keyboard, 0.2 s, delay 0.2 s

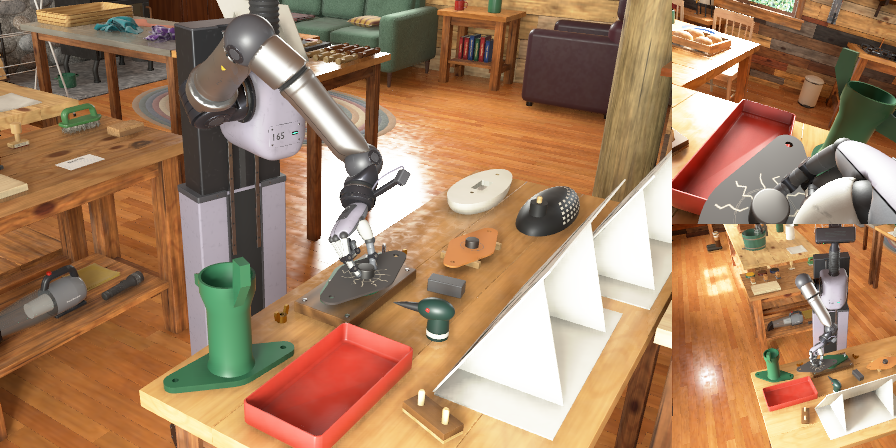R 59 582 1107, 37 84 -40, -74 0 -67, 15, tips 12 19 104, 12 56 105, 5 38 53, -8 36 47. Base. Camera 712, 1 41 91, 100 -2 0

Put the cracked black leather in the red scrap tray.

> a9 f11 s41 l1 x14
